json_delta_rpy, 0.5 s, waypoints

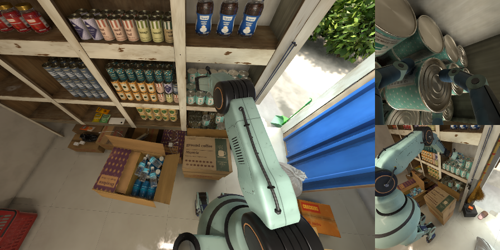R 784 0 506, 67 -63 -38, -46 -76 46, 55, tips 0 -45 146, 9 6 145, -44 25 146. Base. Camera 41 213 1079, 52 2 -85, 4 -100 0

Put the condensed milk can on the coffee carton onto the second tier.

{"arm": {"position": {"x": 6.9, "y": -5.3, "z": -0.6}, "grip": 0.28, "thumb": {"thumb_x": 0.0, "thumb_y": 26.8, "thumb_z": -7.8}, "index": {"index_x": -16.0, "index_y": -9.0, "index_z": -10.0}, "middle": {"middle_x": 33.0, "middle_y": -24.0, "middle_z": -13.0}}, "base": {"forward": 0.2, "left": -0.1, "turn_left": 0.0}}
